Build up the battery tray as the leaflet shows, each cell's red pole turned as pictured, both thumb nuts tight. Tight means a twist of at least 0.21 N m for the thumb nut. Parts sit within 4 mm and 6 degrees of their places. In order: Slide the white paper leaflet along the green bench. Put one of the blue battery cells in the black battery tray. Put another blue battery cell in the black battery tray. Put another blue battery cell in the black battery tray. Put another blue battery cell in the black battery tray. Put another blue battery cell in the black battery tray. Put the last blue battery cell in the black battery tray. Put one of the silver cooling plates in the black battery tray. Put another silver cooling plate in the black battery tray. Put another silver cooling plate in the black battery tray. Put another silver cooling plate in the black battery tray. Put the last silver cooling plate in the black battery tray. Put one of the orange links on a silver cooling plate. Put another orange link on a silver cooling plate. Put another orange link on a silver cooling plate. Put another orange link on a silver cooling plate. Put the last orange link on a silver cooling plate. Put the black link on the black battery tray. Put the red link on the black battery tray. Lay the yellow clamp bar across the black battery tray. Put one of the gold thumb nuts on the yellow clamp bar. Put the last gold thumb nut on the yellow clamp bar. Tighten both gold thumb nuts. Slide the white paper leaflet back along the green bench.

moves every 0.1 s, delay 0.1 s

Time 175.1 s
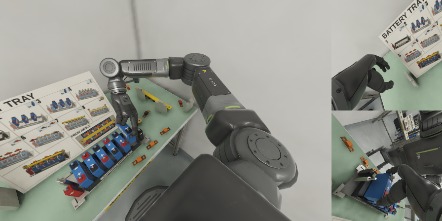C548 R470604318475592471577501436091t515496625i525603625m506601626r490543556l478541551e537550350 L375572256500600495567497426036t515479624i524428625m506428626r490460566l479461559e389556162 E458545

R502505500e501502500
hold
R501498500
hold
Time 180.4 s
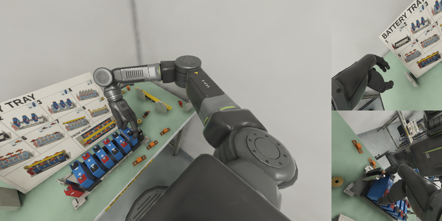C548 R469610321484596479582501442083t512501626i526592628m504606625r490543556l478541551e530551349 L374573256500600495567497426036t515479624i524428625m506428626r490460566l479461559e389556162 E458545

R504498500499501504500
R505499501499502507500
R506501501499501509500
R506502501499500508500
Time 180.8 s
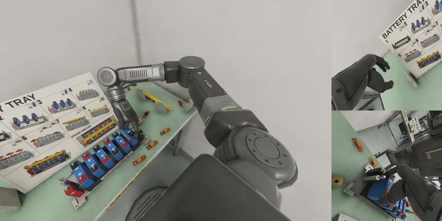C548 R469610320478595478581505441083t512501626i526592628m505606625r490543556l478541551e533551349 L374573256500600495567497426036t515479624i524428625m506428626r490460566l479461559e389556162 E458545

R505501501499497504500
R504501501499495501500
R503501500
R503502499500498500500t502537498i494494501
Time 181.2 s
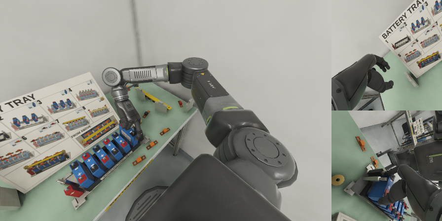C548 R470611321474593475583509445083t511501626i526592628m505606625r490543556l478541551e537553350 L374573256500600495567497426036t515479624i524428625m506428626r490460566l479461559e389556162 E458545

R503501499499499499500
R503501499498501498500
R503500499498503497500e499498500
R503500499499505497500
